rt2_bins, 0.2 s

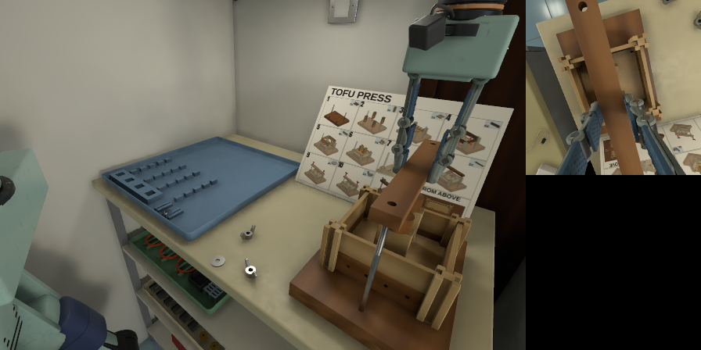R 604 -197 226, 0 0 -100, -36 93 0, 33. Base. Camera 232 -384 382, 45 77 -46, 87 -49 2

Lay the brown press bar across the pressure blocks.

0 128 127 125 129 129 128 218 128 128 128
